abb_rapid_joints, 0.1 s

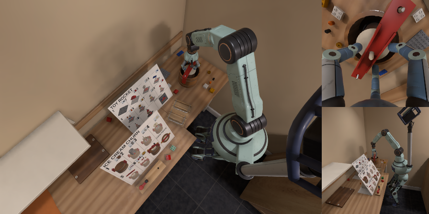R joints 51 30 98 6 48 -38, 308 -400 953, -3 -1 -100, 96 -28 -3, 62, tips 0 -39 147, 33 19 147, -33 20 147. Torso joints 280. Base. Camera 306 299 1861, 13 -35 -93, -97 -24 -4
MoveAbsJ [50.6,29.8,98.2,5.5,48.0,-37.7], vmax, fine, tool0;
g_MoveTo 61.8;
Set_thumb [0.0,-39.3,146.9];
Set_index [33.4,19.4,146.7];
Set_middle [-33.4,19.5,146.7];
Set_torso [280.0];
Set_base [0.0,0.0,0.0];

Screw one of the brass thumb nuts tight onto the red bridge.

MoveAbsJ [51.0,28.6,98.0,5.4,49.3,-38.0], vmax, fine, tool0;
g_MoveTo 61.9;
Set_thumb [0.0,-39.5,147.0];
Set_index [34.1,20.1,146.8];
Set_middle [-34.4,19.6,146.7];
Set_base [0.0,0.1,0.0];
